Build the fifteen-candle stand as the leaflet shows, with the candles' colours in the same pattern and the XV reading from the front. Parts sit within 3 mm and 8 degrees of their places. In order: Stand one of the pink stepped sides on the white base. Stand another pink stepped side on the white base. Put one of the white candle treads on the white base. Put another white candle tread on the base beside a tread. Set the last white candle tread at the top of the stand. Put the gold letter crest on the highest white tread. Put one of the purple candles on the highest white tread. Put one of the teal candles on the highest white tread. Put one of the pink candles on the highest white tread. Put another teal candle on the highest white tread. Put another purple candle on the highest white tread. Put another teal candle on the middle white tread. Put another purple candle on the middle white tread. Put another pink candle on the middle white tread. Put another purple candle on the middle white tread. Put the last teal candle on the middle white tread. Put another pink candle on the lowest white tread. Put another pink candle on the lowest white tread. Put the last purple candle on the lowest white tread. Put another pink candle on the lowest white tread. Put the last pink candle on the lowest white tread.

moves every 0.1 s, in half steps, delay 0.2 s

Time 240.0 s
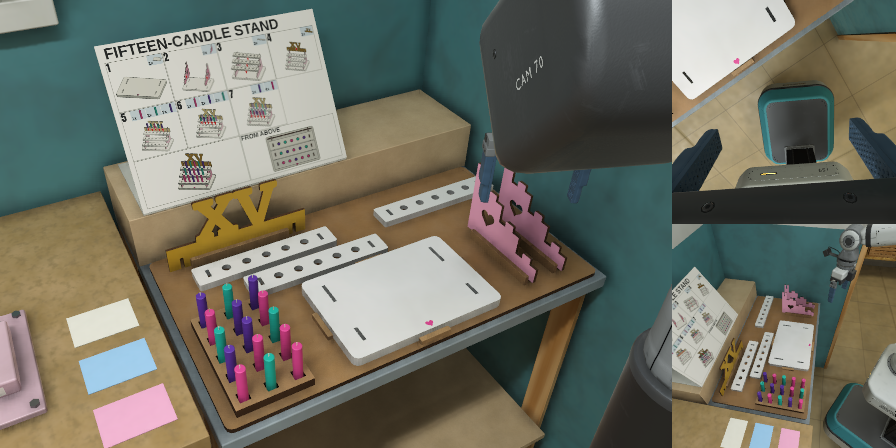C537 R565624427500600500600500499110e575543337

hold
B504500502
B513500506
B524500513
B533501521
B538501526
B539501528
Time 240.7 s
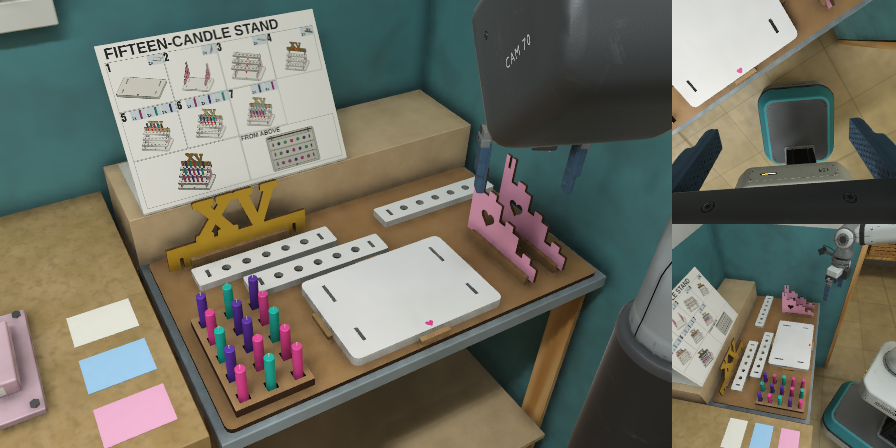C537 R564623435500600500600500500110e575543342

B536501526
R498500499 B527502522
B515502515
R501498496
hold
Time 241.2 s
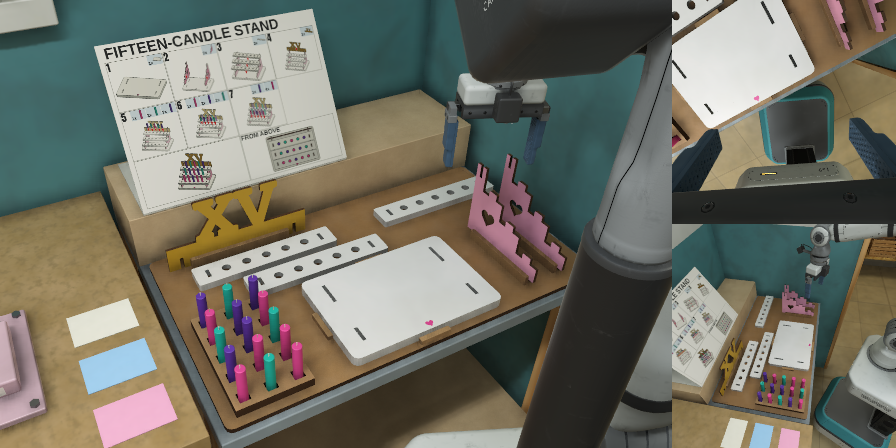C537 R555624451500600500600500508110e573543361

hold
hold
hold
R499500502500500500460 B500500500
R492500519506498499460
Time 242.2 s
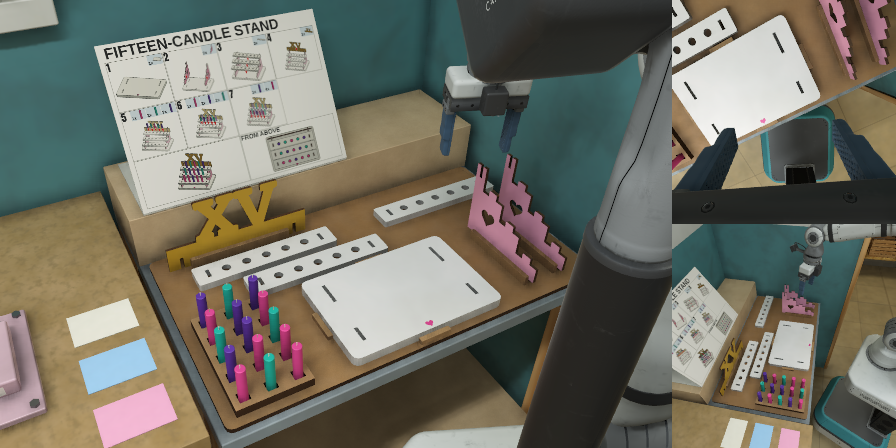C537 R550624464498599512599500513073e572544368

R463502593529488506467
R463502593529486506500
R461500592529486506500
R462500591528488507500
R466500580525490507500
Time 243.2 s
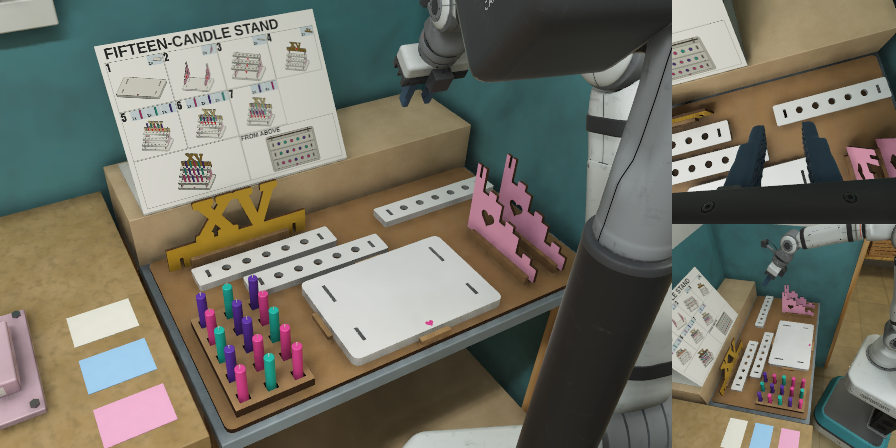C537 R533625502484586548595500531031e566549387

R502500501
R504504498
R518514494494498498500
R534530489488496496500
R555548486481494495500
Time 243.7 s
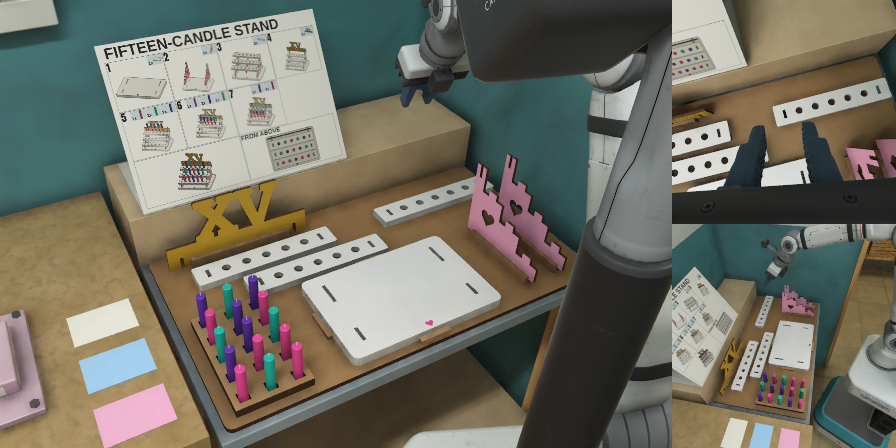C537 R534626502485587548595500532031e566549387

R570560480478492492500
R579566476476492491500
R581570476475490490500
R581570476473490489500
R581568476473492489500
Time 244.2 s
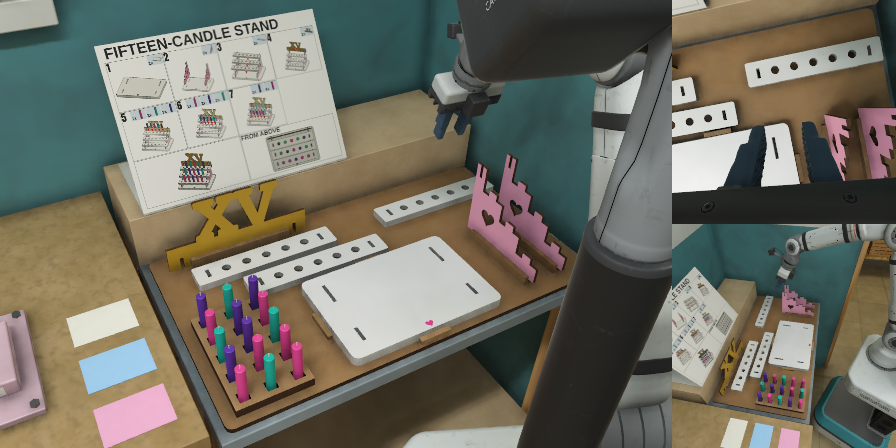C537 R551640497488595530593500538031e569550392

R580568478474492487500
R577568478476492488500
R559564484480492489500
R537560489485494490500
R518562494
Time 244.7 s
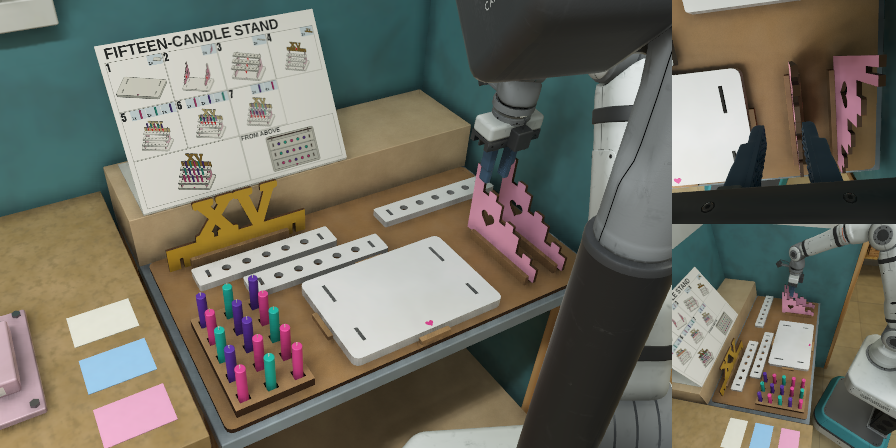C537 R573659491496600506589501546031e574556403

R506566499497500497500
R502558501
R499544502
R498522499
hold
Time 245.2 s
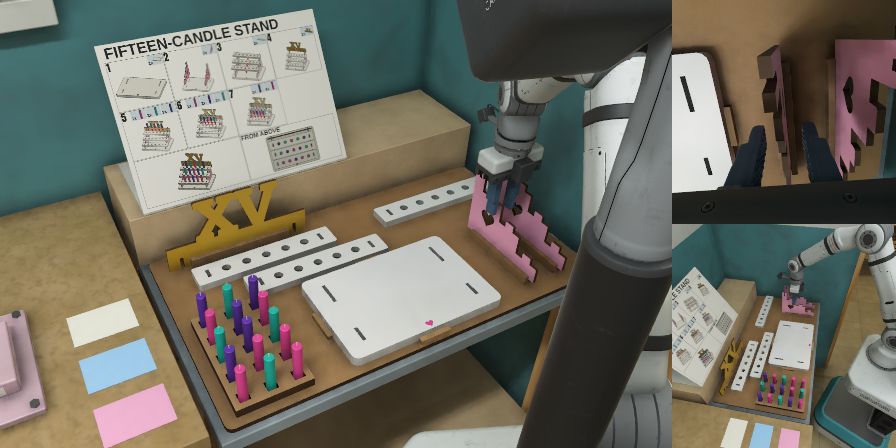C537 R576677490500600500588500547031e576562414

hold
hold
R500500500500500500470
hold
hold
hold
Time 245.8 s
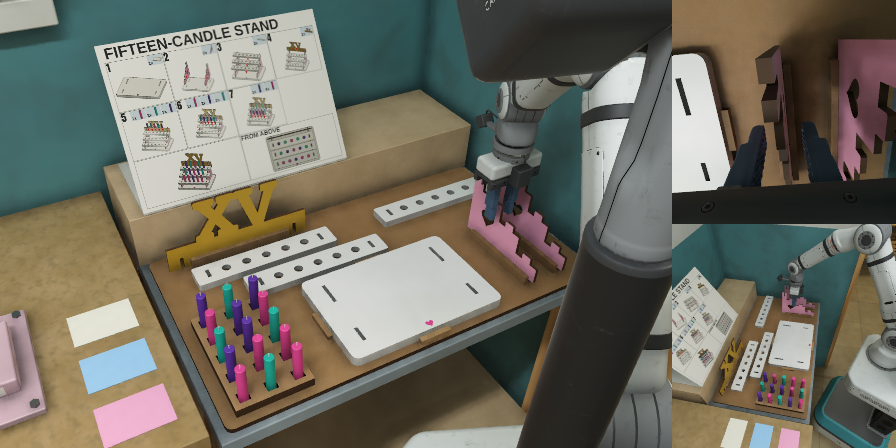C537 R576677490500600500588500547026e575563414

hold
hold
R502496501
R500478500
R498458499
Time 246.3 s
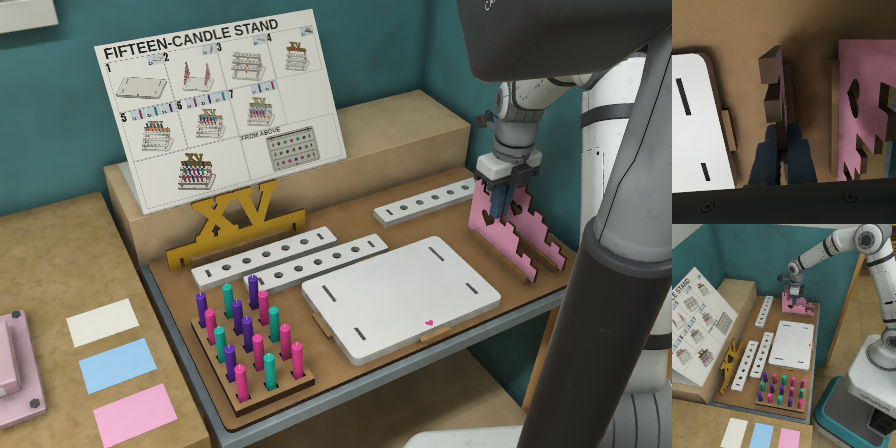C537 R576677490500600500588500547006e575563414

R489456491
R473466483
R446478471
R425488459
R410494452
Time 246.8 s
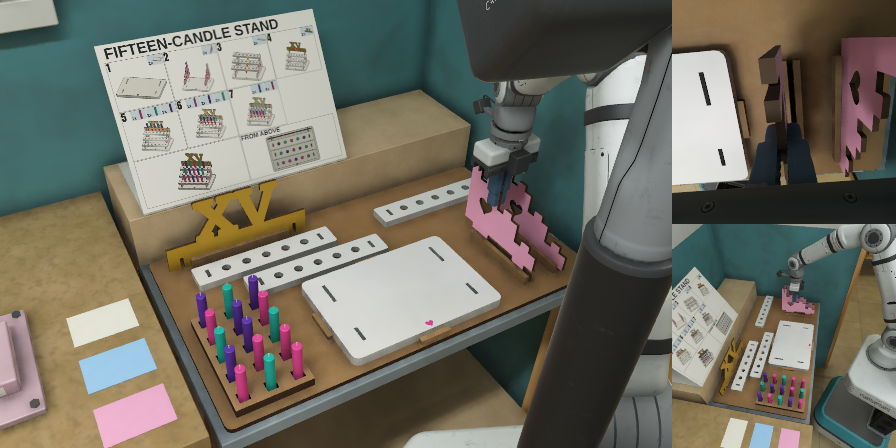C537 R572669488500600501588500547006e574559409

R405496449
R404498447
R402498449
R402498449
R405498449
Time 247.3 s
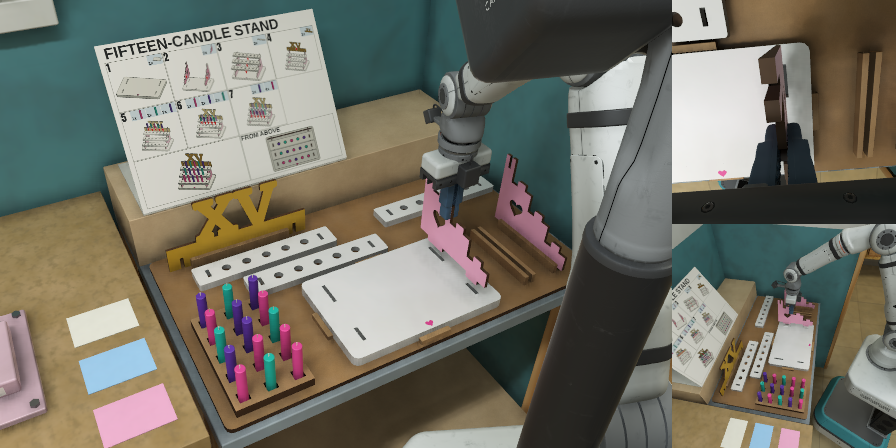C537 R545667473501600501588499547006e563554398

R405498449
R402498449
R402498449
R405498449
R410500452
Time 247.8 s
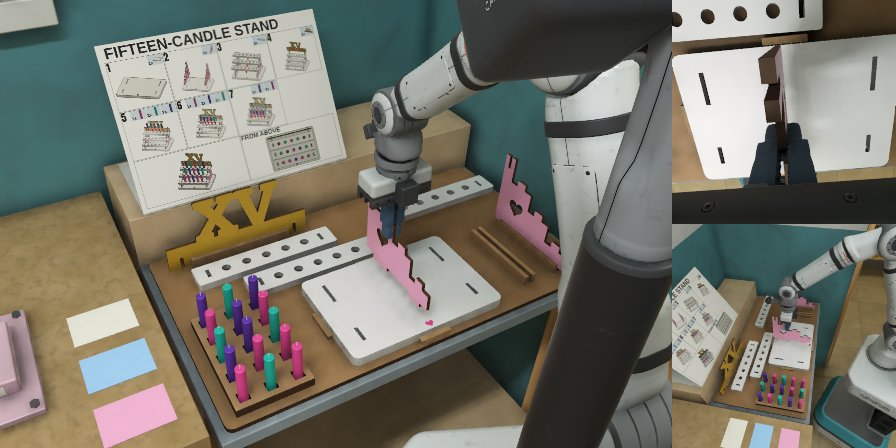C537 R521667460501600501588499547006e556553393

R420506458
R446518471
R471524484
R489518494
hold
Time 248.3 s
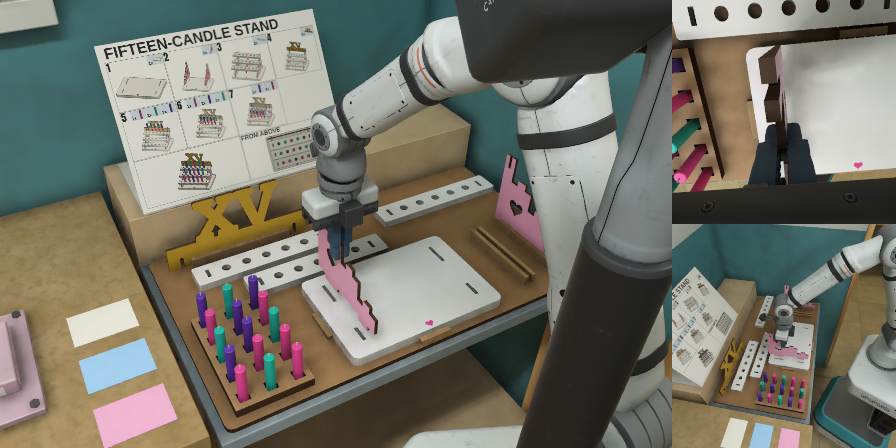C537 R501670449501600501588499547006e547553390

R500500500
hold
hold
R500500497
R500502497
R500504497
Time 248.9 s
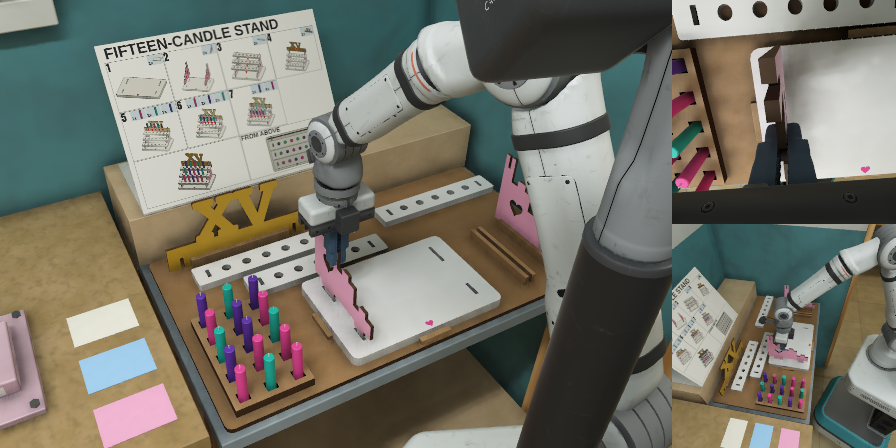C537 R500671449500600501588500547006e546554391

R500506500
R500508500
R500508500
R500508500
R500508500
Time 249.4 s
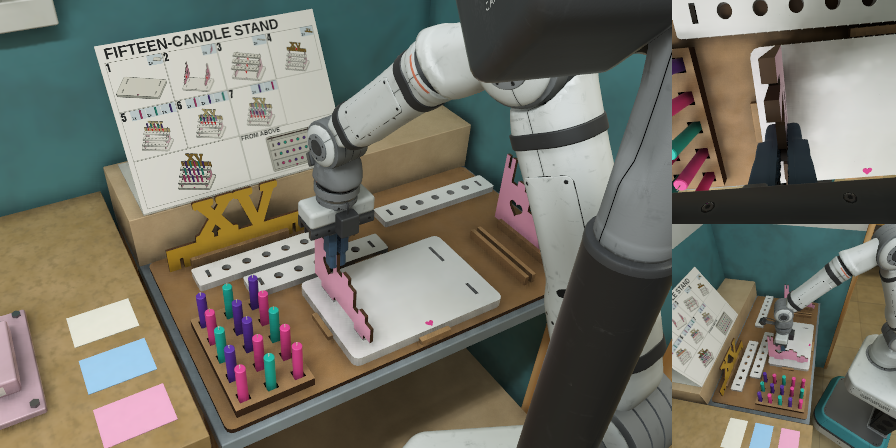C537 R500673449500600501588500547006e546555391

R500512500
R500512500
hold
hold
hold
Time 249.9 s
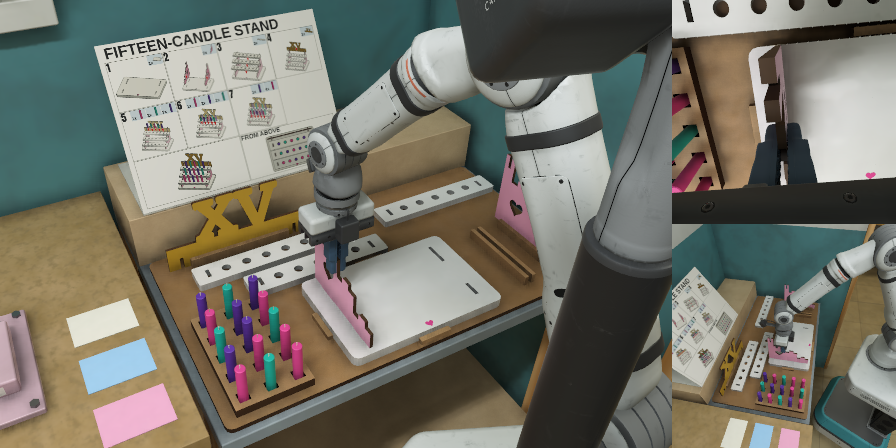C537 R500676449500600501588500547006e545556393

R500502500500500500525
hold
hold
hold
hold
hold
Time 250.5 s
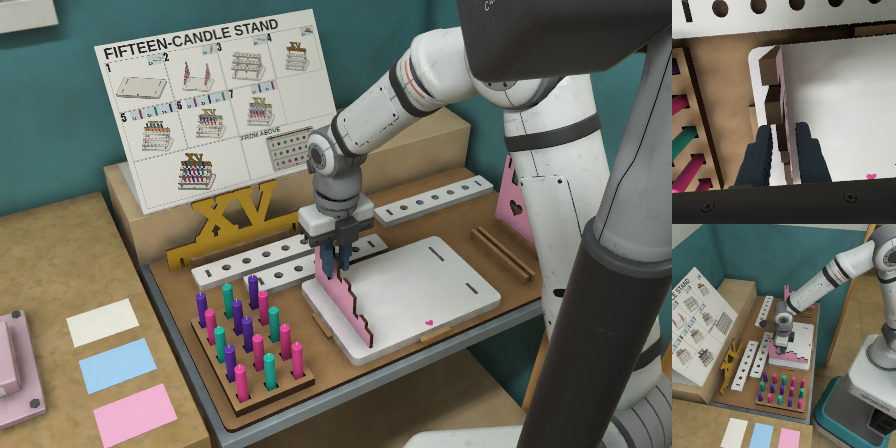C537 R500676449500600501588500547024e544556393

R500486500
R500464500
R501448498
R503444500
R515452507
